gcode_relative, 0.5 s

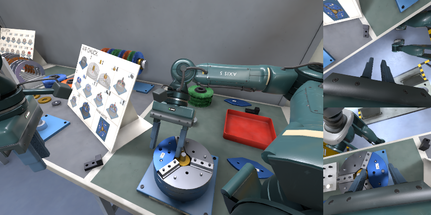R 306 -222 91, -29 50 -82, 87 50 0, 62. L 399 30 151, 0 0 -100, -96 27 0, 22. Base. Head -37 34. Camera 100 -53 407, 66 -50 -57, -60 -80 0

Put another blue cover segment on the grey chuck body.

T1 G91 G1 X5.7 Y-63.7 Z22.7 A-6.9 B2.2 C-9.9 S62.3
